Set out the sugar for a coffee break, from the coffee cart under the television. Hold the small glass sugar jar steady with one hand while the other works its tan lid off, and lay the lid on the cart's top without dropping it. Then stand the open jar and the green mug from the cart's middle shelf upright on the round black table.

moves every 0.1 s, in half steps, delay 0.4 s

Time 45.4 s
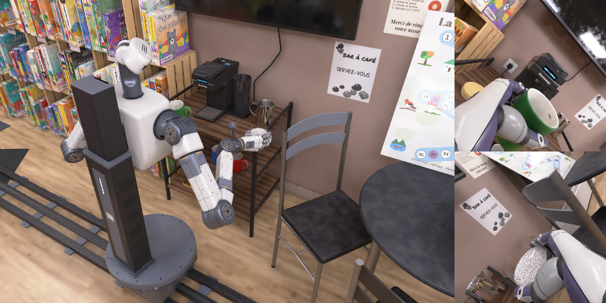C536 R536738613526520595596500474079t514504624i520600626m503596626r487596622l471594608e491752496 L436737669600503500500517402071t515498626i521412626m504411625r487410622l472411609e316757608

R499490499 L499492499
R499482499e501484499 L499482499e499484501
R499470499e500470497 L499470499e499470501
R499458499e499456499 L500458500e501458499
R499450499e501452499 L500452500e500454500
R499440499e504450502 L500442500e498450507
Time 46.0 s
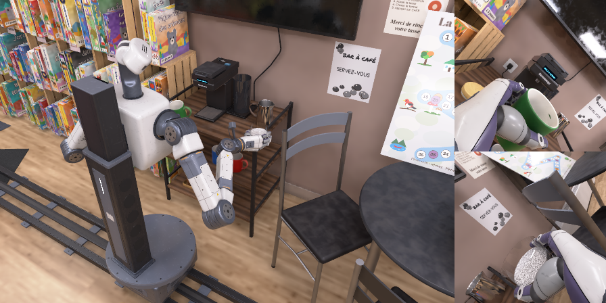C536 R535737613526520595596500474079t514504624i520600626m503596626r487596622l471594608e491751496 L436737669600503500500517402071t515498626i521412626m504411625r487410622l472411609e316756609

R500436500e507448502 L497438500e495448513
R499442499e506450500 L499442499e497450508
R499448499e503450500 L499448499e499452501
R499452499e500452497 L499452499e501454499
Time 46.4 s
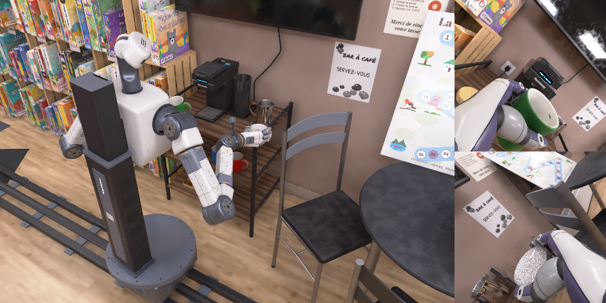C536 R535729613526520595596500474079t514504624i520600626m503596626r487596622l471594608e491743496 L436729669600503500500517402071t515498626i521412626m504411625r487410622l472411609e316747609

R500448500e501452499 L499450499e500452500
R500448500e501452499 L500450500t502471500i499516500e500452503
R499450499e499452499 L500452500e500452500
R499450499e499450499 L499452501e501452499
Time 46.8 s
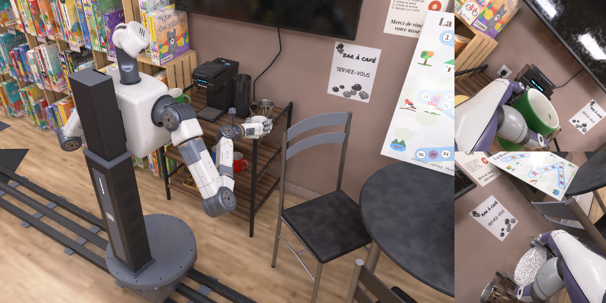C536 R535718613526520595596500474079t514504624i520600626m503596626r487596622l471594608e492733496 L436718669600503500500517402071t515498626i521412626m504411625r487410622l472411609e316738610

R499450499e501450499 L497450500e500452497
R499448499e503450500 L499448499e500452500
R497448500e501452499 L499450499e499452501
R497450500e500452500 L499452499e500452500
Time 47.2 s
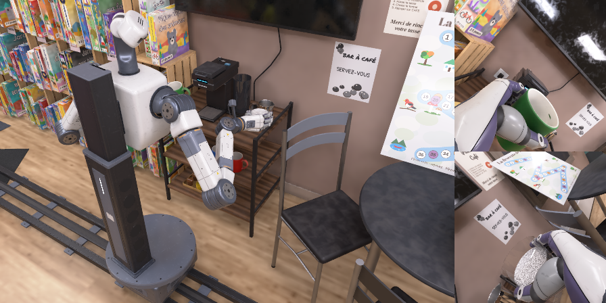C536 R535709613526520595596500474079t514504624i520600626m503596626r487596622l471594608e492724496 L436709669600503500499517402072t515498626i520412626m503411625r487410622l472411609e316728610

R499448499e501452499 L499450499e499452501
R499450499e501452499 L499452499e500454500
R499450499e501452499 L499452499e500454500
R500452500e501452499 L500454500e501454499
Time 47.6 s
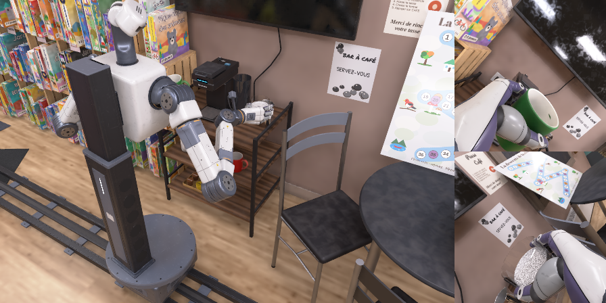C536 R535698613526520595596500474079t514504624i520600626m503596626r487596622l471594608e492714496 L436698669600503500499517402072t515498626i520412626m503411625r487410622l472411609e316719610

R500450500e500450500 L500450500e501452499
R499452499e499450499 L499454499t500471499e502452496
R499458499e494452497 L497458500e502454490
R499468499e494460497 L497468500e503462489
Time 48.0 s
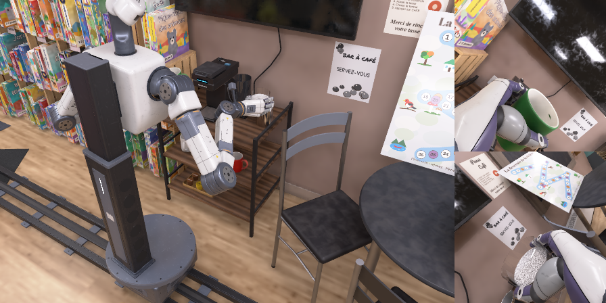C536 R535691613526520595596500474079t514504624i520600626m503596626r487596622l471594608e492705496 L436690669600503500500517402072t515498626i520412626m503411625r487410622l472411609e316710610

R499478499e496474498 L499478499e502476493
Le500490497
hold
hold
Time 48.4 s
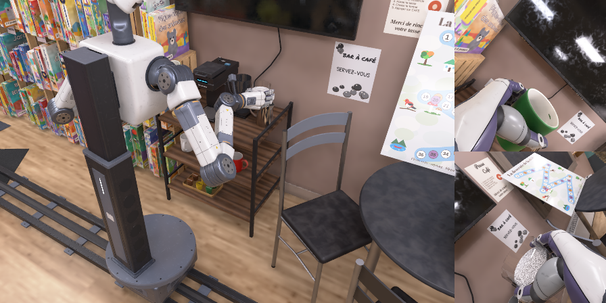C536 R536682613526520595596500474079t514504624i520600626m503596626r487596622l471594608e491696496 L436681669600503500499518402071t515498626i520412626m503411625r487410622l472411609e316701609

hold
hold
hold
B501498497
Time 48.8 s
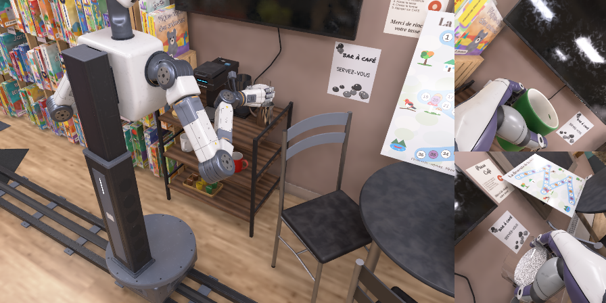C536 R535681613526520595596500474079t514504624i520600626m503596626r487596622l471594608e491695496 L436680669600503500500517402071t515498626i520412626m503411625r487410622l472411609e316700608

B501493490
B502485481
B503477471
B505470462
R504500496500498500500 B507463453
R501498499 B509457446
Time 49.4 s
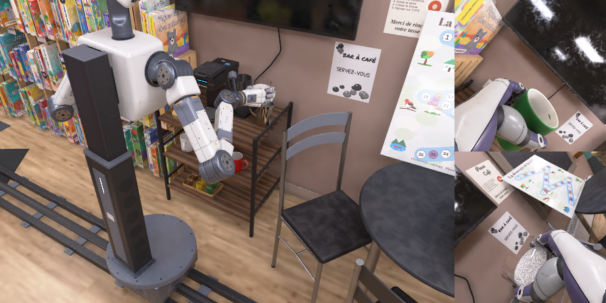C536 R537680610528520594596500472079t514504624i520600626m503596626r487596622l471594608e491695492 L439680668600503498498517402071t514498626i520412626m503411625r487410622l472411609e320700609

B512450438
B515445433
B520441427
L500498497 B525439423
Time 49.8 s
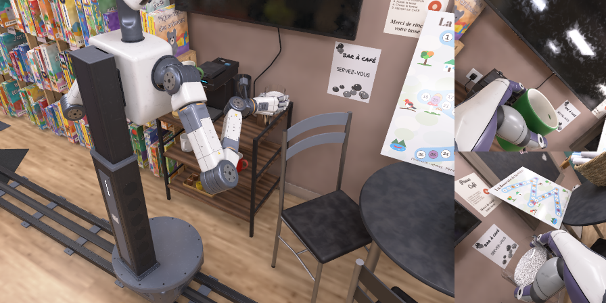C536 R554681587538520590592500461079t514504624i520600626m503596626r487596622l471594608e495695473 L463680656599503487486517402071t514498626i520412626m503411625r487410622l472411609e340700612

B529436419
B534435417
B539436415
B543439415
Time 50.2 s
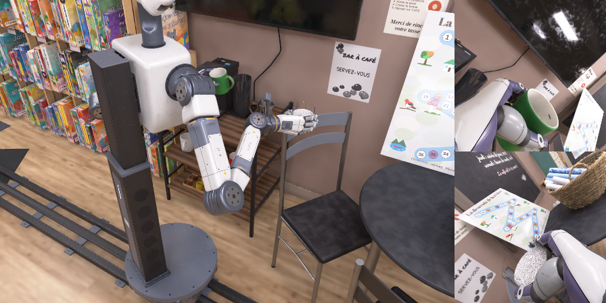C536 R581680540557520580581500442079t514504624i520600626m503596626r487596622l471594608e498695446 L508680627593503464464517408071t514498626i520412626m503411625r487410622l472411609e375700613

B545443417
B547447419
B547453423
B547459427
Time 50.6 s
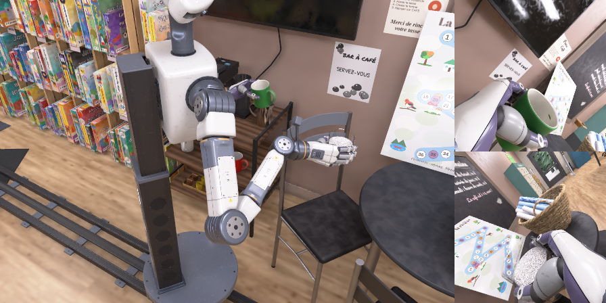C536 R600681495573520566567500426079t514504624i520600626m503596626r487596622l471594608e499695418 L548680596584503445446517418071t514498626i520412626m503411625r487410622l472411609e420700610

B545466432
B541471438
Rt503538495i502491503r500494501 B537476444
B533482453
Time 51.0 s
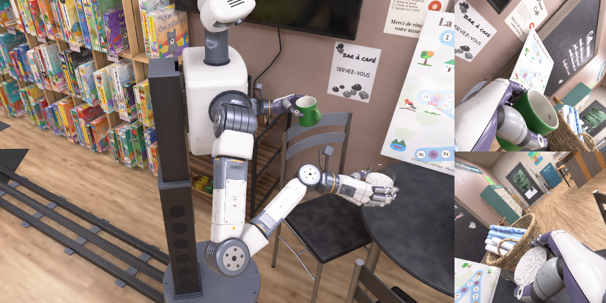C536 R615681443587520545546500411079t514504624i520600626m503596626r487596622l471594608e498695398 L590680554567503426427517434071t514498626i520412626m503411625r487410622l472411609e464700603

B527486461
Lt502472500 B521489470
B514494479
B508497489
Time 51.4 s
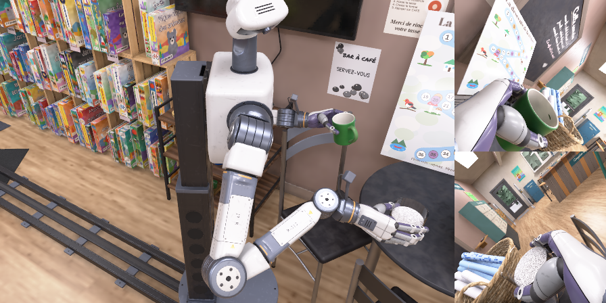C536 R619681416593520532532500405080t514504624i521602625m503596626r487596622l471594608e496695388 L610680530555503417418517446071t514498626i520412626m503411625r487410622l472411609e496700595

hold
hold
hold
hold
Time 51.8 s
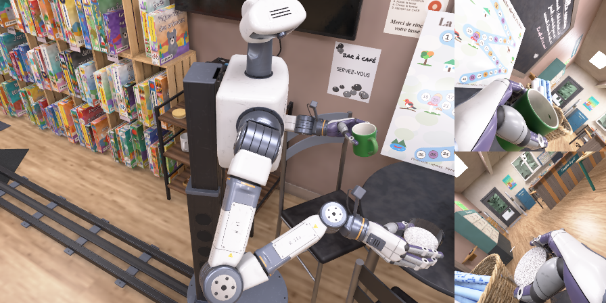C536 R619681402595520524524500403081t514504625i521603625m503596626r487596622l471594608e494695385 L620680516548503413414517453071t515498626i520412626m503411625r487410622l472411609e509700592

hold
R501504530500496500500 L496514498501494501500
R501512562500490500500 L492530497500488503500
R509522594500484500500e520534536 L493546496498482504500
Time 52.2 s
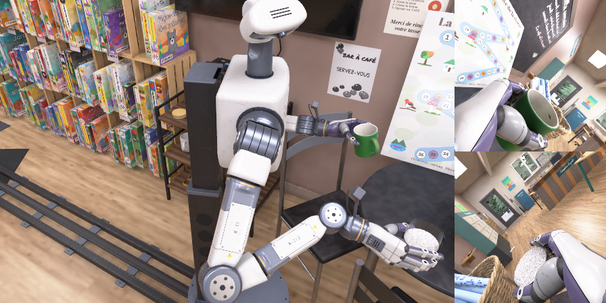C536 R619680403595520524524500403081t514504625i521603625m503596626r487596622l471594608e495695385 L619680516548503412414517453071t515498626i520412626m503411625r487410622l472411609e509700592

R519528604500480500500e529534536 L497548494498480504500
R530536610500476500500e537538539 L509552492498480507500
R537538608500476500500e541538541 L521550491500484508500
R543540606500474500500e547534538 L533548494500486508500
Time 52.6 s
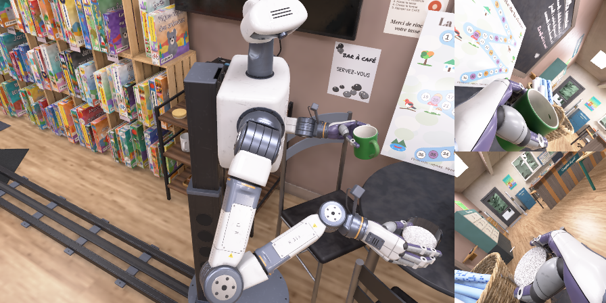C536 R619682410594520527528500404081t514504625i521603625m503596626r487596622l471594608e496699389 L619684516553504415416516449071t515498626i520412626m503411625r487410622l472411609e502702583

R547540602500474500500e551526534 L541546497501490507500
R554544598500474500500e557524531 L548546496500492508500
R558546596500474500500t504539494i500488503r501495500e564520530 L558544494500494508500
R563550589500474500500e567516527 L567544495498496507500
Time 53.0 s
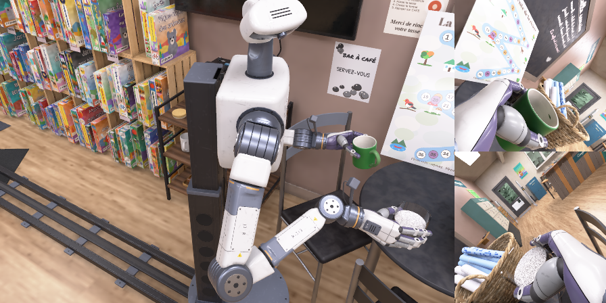C536 R625690431589520541542500409081t514504625i521603625m503596626r487596622l471594608e504706397 L622694514562506422422512439071t515498626i520412626m503411625r487410622l472411609e498706566

R566554581500474500500 L575544498498500507500
R569562575501474501500 L579548499498502507500
R569568570501474501500 L578550501500504508500
R566574564500476500500e564506533 L576560502500504508500
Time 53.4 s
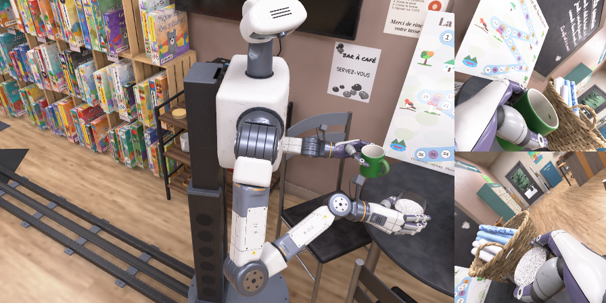C536 R636698451581519556557500418081t515504625i521603625m503596626r487596622l471594608e516711404 L632703514566509425425508434071t515498626i520412626m503411625r487410622l472411609e508711562

R562580557500478500500e560506540 L575566503501506507500
R553580541499482501500e546506545 L564568503500504506500
R540576528500486503500e530506549 L551562501498504504500
R526568516500490500500e517508550 L533558499
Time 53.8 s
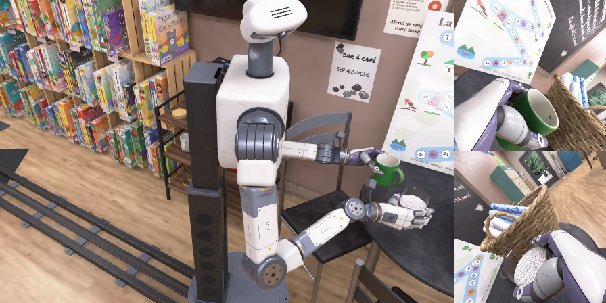C536 R649711466570519569570500429081t515504625i521603625m503596626r487596622l471594608e528713411 L648713513564511424423504436071t515498626i520412626m503411625r487410622l472411609e524715564

R515558510500494500500e509508550 L521550499500502503500
R508550503e500508547 L510546499
R504540502501498501500 L507538499
R503532500 L501530499
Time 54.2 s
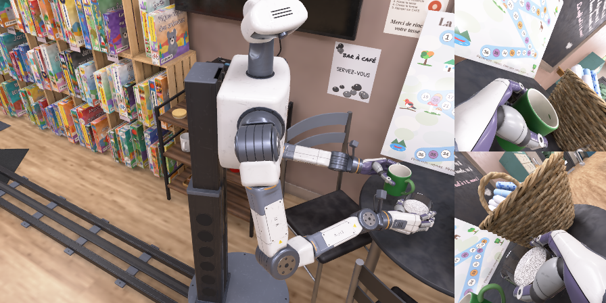C536 R658726475561519577578500438081t515504625i521603625m503596626r487596622l471594608e535714421 L660726514561513422421501438071t515498626i520412626m503411625r487410622l472411609e534717560

R501520499 L500520500
R499510499 L497510500
R497506500
R500504500499500501500
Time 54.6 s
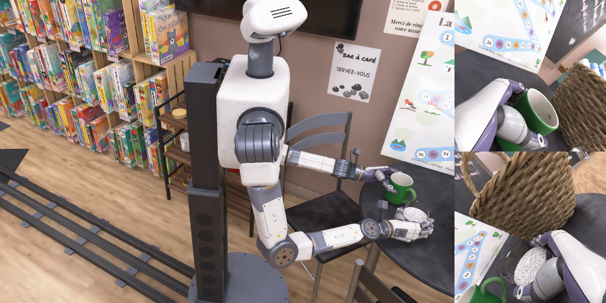C536 R660736476559519579580501440081t515504625i521603625m503596626r487596622l471594608e535715429 L662735513561513422421500439071t515498626i520412626m503411625r487410622l472411609e535717554

R500504500
hold
R500504500t501520500i499494502m500493500r500497500l500499500 Lt500486501i500508500m500505500r500502500
R500502500t499500500i500499500m499500500r499500500l500501500 Lt500501500i500501500m500501500r500501500
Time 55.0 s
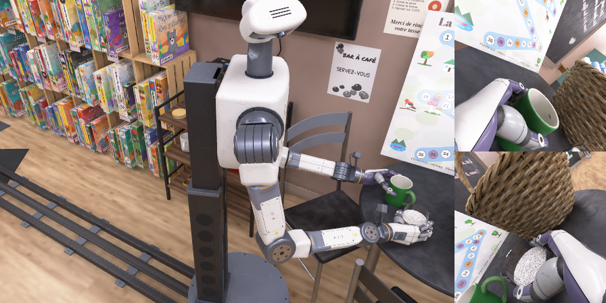C536 R660738476559519579580500440081t516504625i521603625m504596626r487596622l472594608e535716432 L662737513561513422421500439071t516498626i521412626m504411625r487410622l472411609e535717553

Rt500498500i500502499m500502500r500502500l500502499 L500502500t500502500i500498500m500498500r500498500l500498500
R500500500t500497500m500505500r500504500l499505498 L500500500t500503500i500496500m500496500r500496500l500496499
Rt500488499i500503499m500509500r500507500l499511495 L500498500t499506499i500486499m500483500r500484500l500487495
R500496500t500484498r500507500l499511495 L500496500t499509498i500486499m500483500
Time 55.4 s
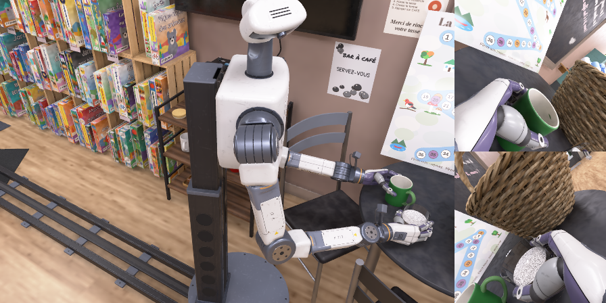C536 R660738476559519578580500440082t516502625i521603625m504596626r487596622l472593608e535716432 L662737513561513422421501439073t516499626i521411626m504411626r488410622l472411609e535717553

R492496491t500489498r500507500 L493494510t500510497m500489499
R475494474500502500500 L477494525t500507498i500497499l500494497
R456486456500506500500t500501500 L458484543500496500500t500503499
R442466445500512500500 L443464554500490500500
